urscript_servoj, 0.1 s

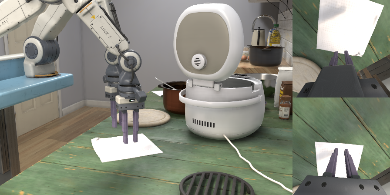R joints -26 48 94 -1 39 -103, 708 20 60, 0 -1 -100, -77 -63 1, 20. L joints -5 33 130 1 18 -28, 608 152 62, 0 -1 -100, -53 -85 1, 20. Torso joints 694. Camera 1056 -848 409, -31 92 -23, 95 32 0
servoj([-0.4507, 0.8314, 1.6387, -0.0109, 0.6763, -1.7989]) # right
rq_move(191) # right
servoj([-0.0941, 0.5713, 2.2617, 0.0211, 0.3088, -0.4825]) # left
rq_move(190) # left
set_torso([0.694])

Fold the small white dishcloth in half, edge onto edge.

servoj([-0.4874, 0.9842, 1.3110, -0.0077, 0.8489, -1.7680]) # right
servoj([0.0236, 0.6383, 2.1140, 0.0000, 0.3828, -0.7858]) # left
